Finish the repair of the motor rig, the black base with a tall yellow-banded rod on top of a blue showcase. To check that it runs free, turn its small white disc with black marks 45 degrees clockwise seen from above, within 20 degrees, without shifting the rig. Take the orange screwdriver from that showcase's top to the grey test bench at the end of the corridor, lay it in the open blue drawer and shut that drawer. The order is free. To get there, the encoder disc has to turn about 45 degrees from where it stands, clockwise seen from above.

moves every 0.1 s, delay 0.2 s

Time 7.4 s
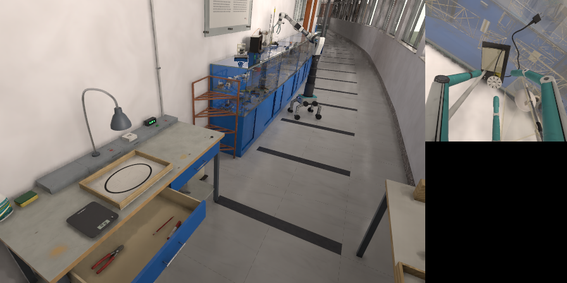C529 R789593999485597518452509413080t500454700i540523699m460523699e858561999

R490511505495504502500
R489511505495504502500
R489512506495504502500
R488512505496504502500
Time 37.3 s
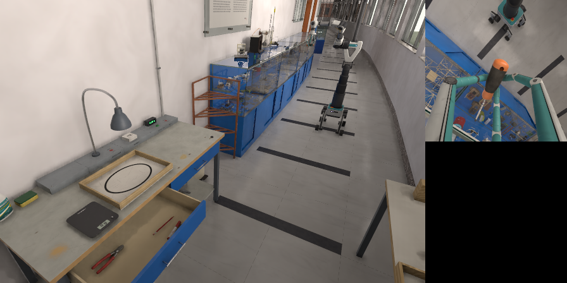C529 R861616999500600500471500404028t500474698i517508697m486510698e937546999

B533499500
B537499500
B541500500
B545500500
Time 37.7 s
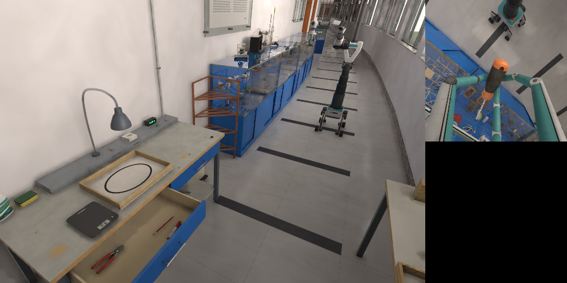C529 R856615999500600500471500404028t500474698i517508697m486510698e931546999

B548500500
B552500500
B555500499
B558500499
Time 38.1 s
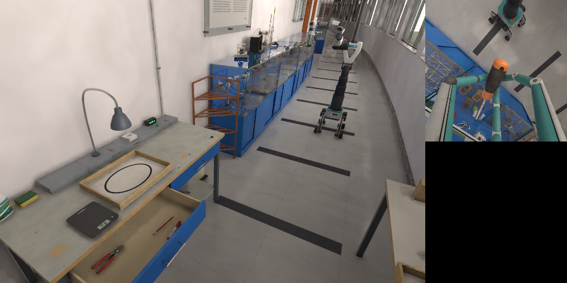C529 R845615999500600500471500404028t500474698i517508697m486510698e921546999

B560500500
B563500500
B565500500
B568500500
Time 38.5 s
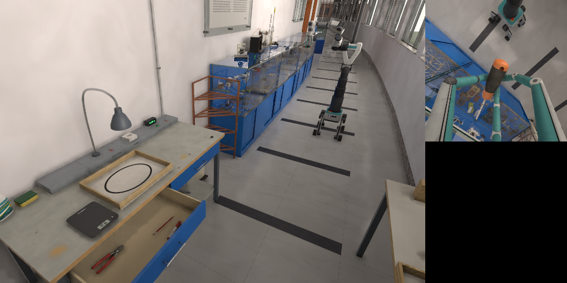C529 R833615999500600500471500404028t500474698i517508697m486510698e908546999

Rt499523493i498489498 B570500500
B571500500
B572500500
B574500500
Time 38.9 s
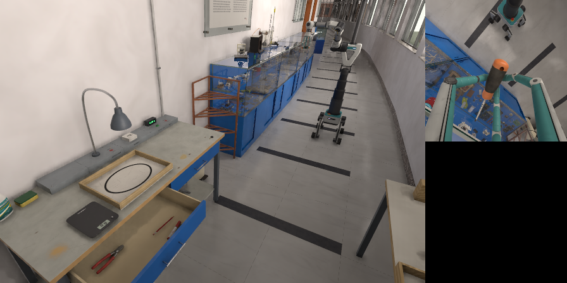C529 R818615999500600500471500404028t500474698i517508697m486510698e893546999

B575500500
B576500500
B576500500
B577500500
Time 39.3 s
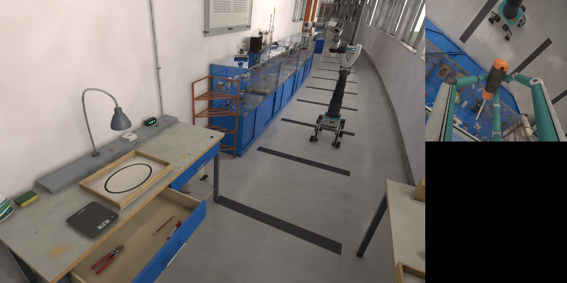C529 R803615999500600500471500404028t500474698i517508697m486510698e877546999

B577500500
B576500500
B575500500
B575500500
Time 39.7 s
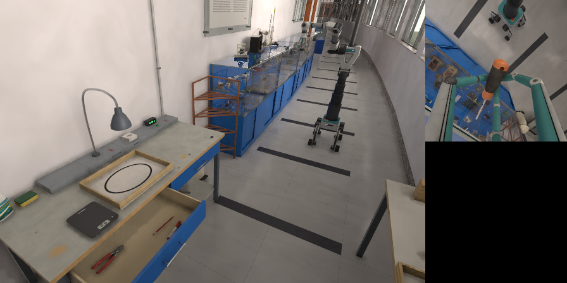C529 R784615999500600500471500404028t500474698i517508697m486510698e860546994

B574500500
B572500500
B571500500
B570500500
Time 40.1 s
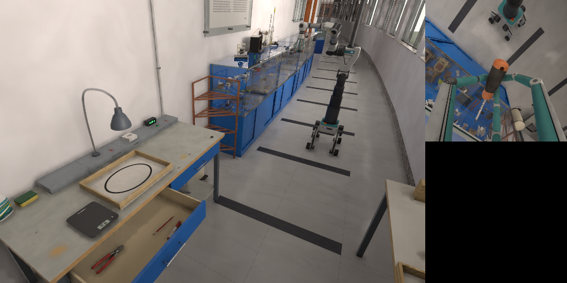C529 R767615999500600500471500404028t500474698i517508697m486510698e843546966

B568500500
B565500500
B562500500
B560500500
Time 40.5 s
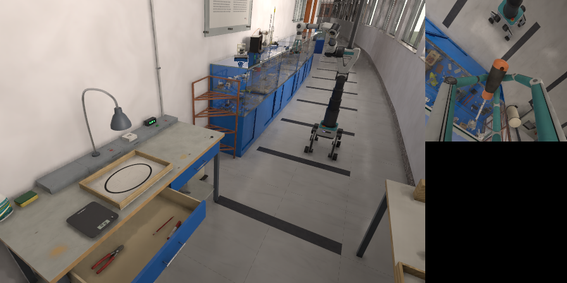C529 R754615997500600500471500404028t500474698i517508697m486510698e828546940

B558500500
B554500500
B551500500
B548500500
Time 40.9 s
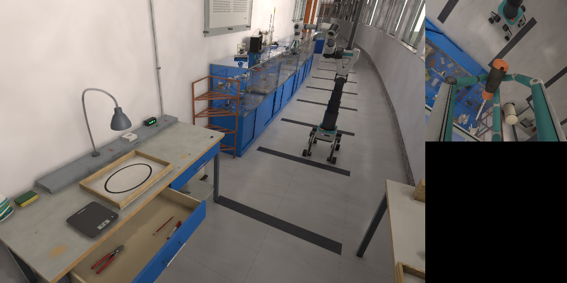C529 R738615972500600500471500404028t500474698i517508697m486510698e814546918

B544500500
B540500500
B537500500
B533500500
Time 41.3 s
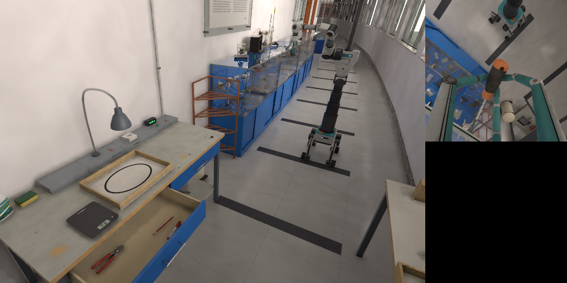C529 R727615954500600500471500404028t500474698i517508697m486510698e803546900

B529500500
B525500500
B521500500
B516500500
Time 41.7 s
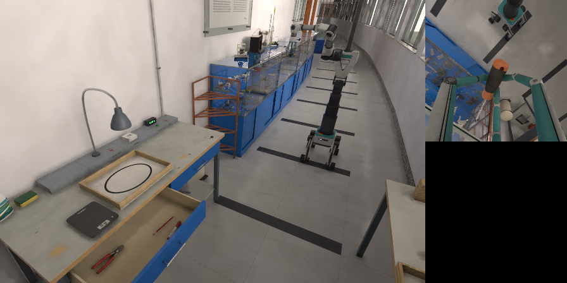C529 R720615941500600500471500404028t500474698i517508697m486510698e796546887

B511500500
B507500500
hold
B503500500
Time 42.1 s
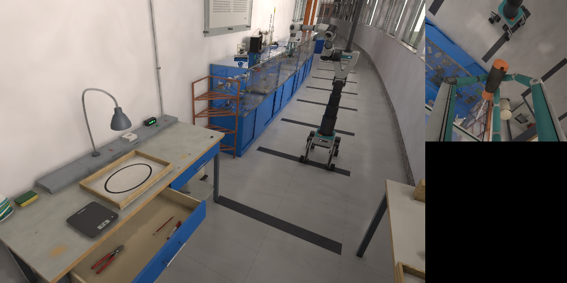C529 R716615935500600500471500404028t500474698i517508697m486510698e792546881

B505500500
B510500499
B514500500
B519500500
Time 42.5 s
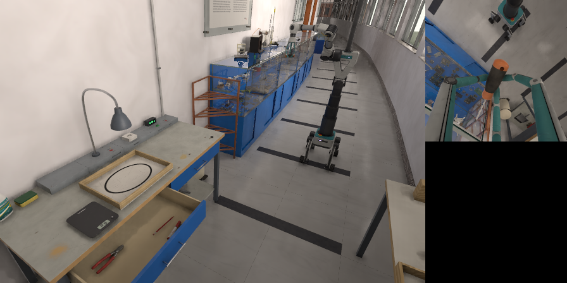C529 R715615934500600500471500404028t500474698i517508697m486510698e791546879

B523500500
B527500500
B531500500
B536500500
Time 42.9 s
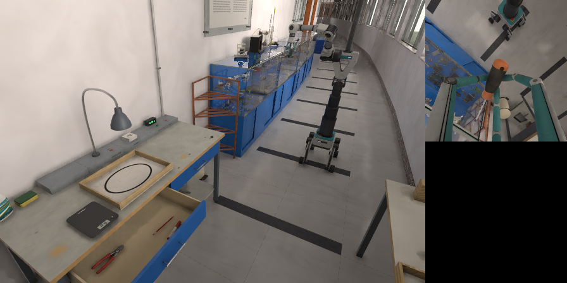C529 R711615927500600500471500404028t500474698i517508697m486510698e787546873

B540500500
B543500500
B546500500
Rt499523493i497489498m508481494 B550500500
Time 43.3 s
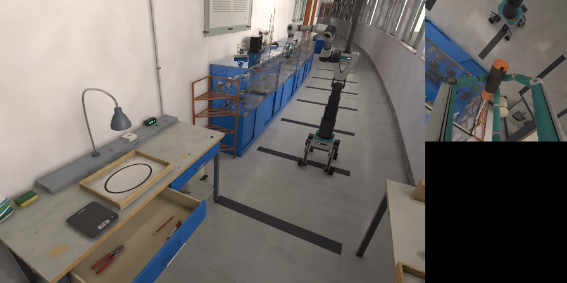C529 R705615916500600500471500404028t500474698i517508697m486510698e779546860

B553500500
B556500500
B559500500
B562500500
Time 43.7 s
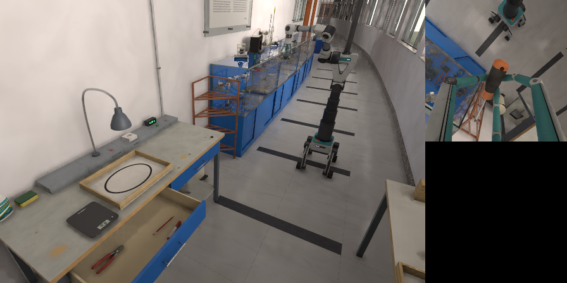C529 R693615896500600500471500404028t500474698i517508698m486510698e768546842

B564500500
B567500500
B569500500
B570500500
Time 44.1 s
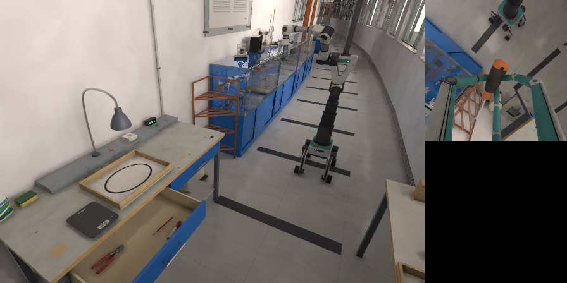C529 R681615877500600500471500404028t500474698i517508698m486510698e755546819

B572500500
B574500500
B575500500
B575500500
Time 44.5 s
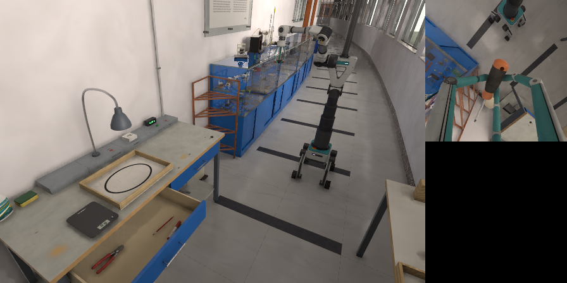C529 R663615848500600500471500404028t500474698i517508698m486510698e739546794

B576500500
B576500500
B576500500
B576500501
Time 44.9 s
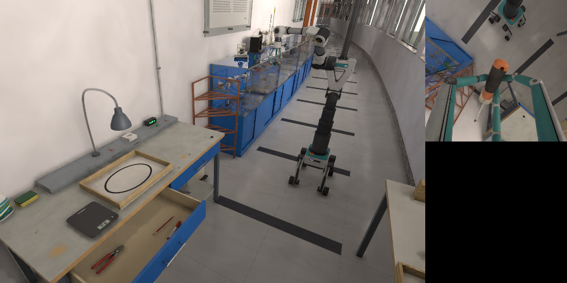C529 R646615820500600500471500404028t500474698i517508698m486510698e722546766

B576500501
B576500500
B575500500
B573500500
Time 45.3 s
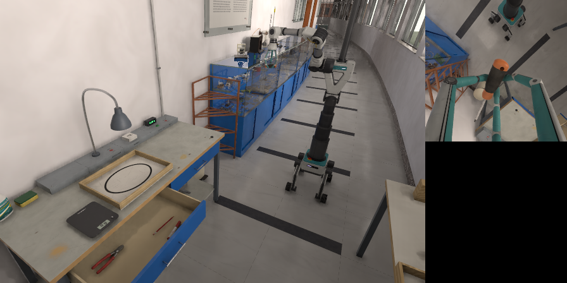C529 R631615795500600500471500404028t500474698i517508698m486510698e705546737

B571500500
B570500500
B569500500
B566500500
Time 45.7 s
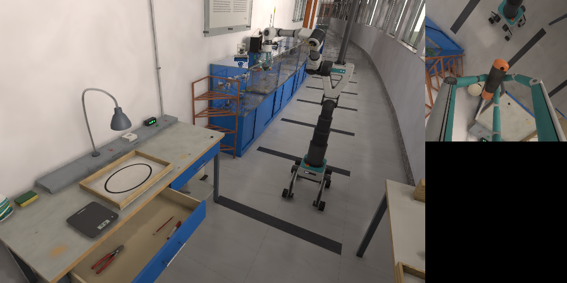C529 R615615767500600500471500404028t500474698i517508698m486510698e689546710

B564500500
B561500500
B559500500
B556500500
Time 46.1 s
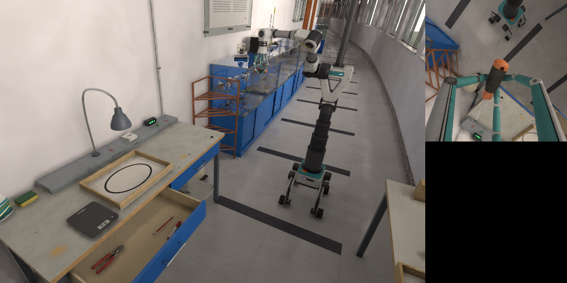C529 R598615739500600500471500404028t500474698i517508698m486510698e674546686

B553500500
B549500500
B545500500
B542500500
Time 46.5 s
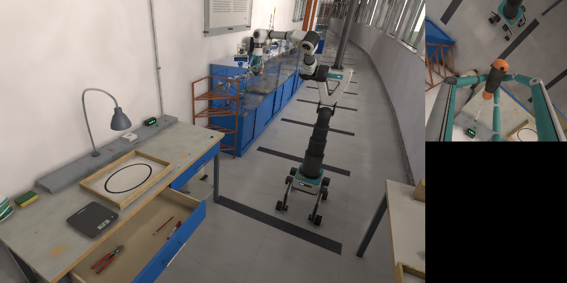C529 R585615719500600500471500404028t500474698i517508698m486510698e661546665

B538500500
B534500500
B531500500
B527500500
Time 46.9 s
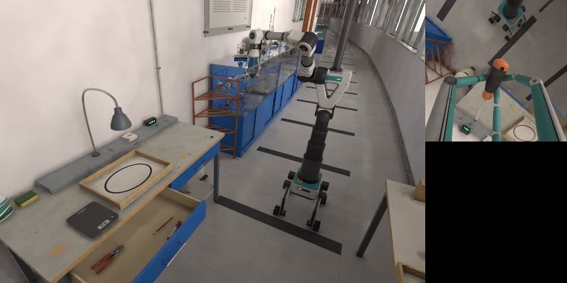C529 R576615703500600500471500404028t500474698i517508698m486510698e652546649

B522500500
B518500500
B514500500
B509500500
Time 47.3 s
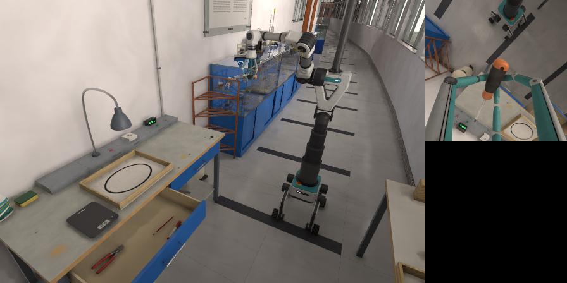C529 R570615693500600500471500404028t500474698i517508698m486510698e646546639

B504500500
hold
hold
hold
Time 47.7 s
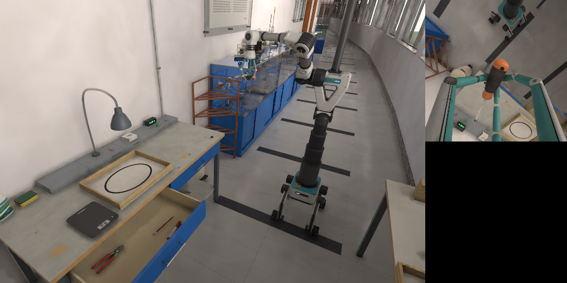C529 R567615689500600500471500404028t500474698i517508698m486510698e643546635

hold
hold
B503500500
B507500501
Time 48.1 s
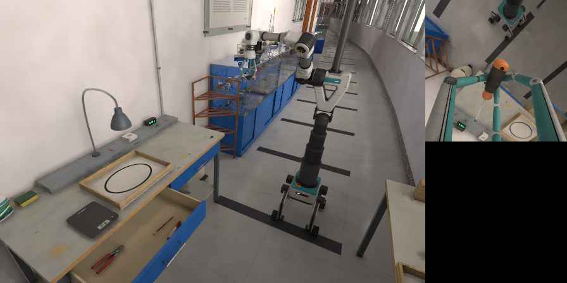C529 R567615689500600500471500404028t500474698i517508698m486510698e643546635

B512499502
B517498503
B523498504
B528498504
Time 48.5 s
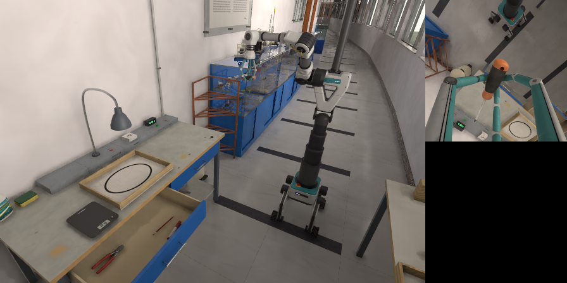C529 R567615688500600500471500404028t500474698i517508698m486510698e642546633

B532498505
B537498506
B541498506
B545497507
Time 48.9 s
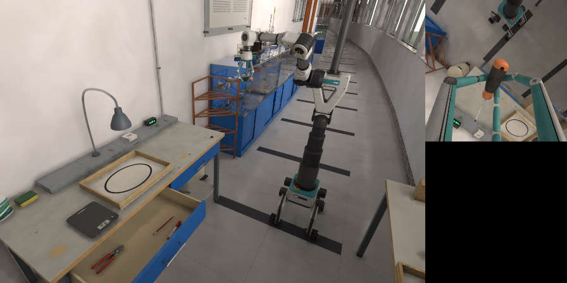C529 R559615675500600500473500404028t500474698i517508698m486510698e636546622

B549497508
B554496508
B557496509
B560496509
